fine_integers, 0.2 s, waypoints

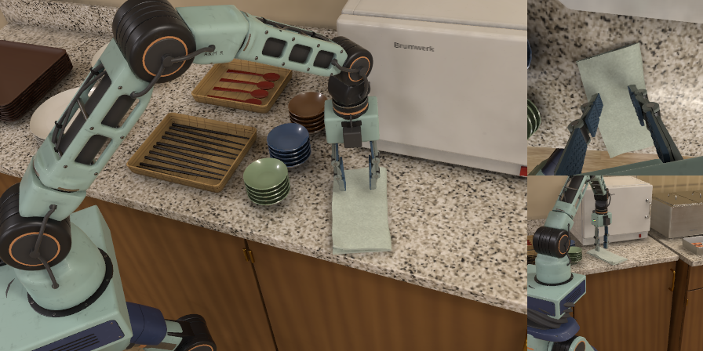R 595 50 871, 1 -1 -100, 91 -42 1, 47. Camera 262 -741 1734, 13 71 -69, 93 -33 -16
59457,4976,87102,26366,16931,47,4689

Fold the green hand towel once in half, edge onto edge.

59544,4930,86702,26411,16841,143,4690
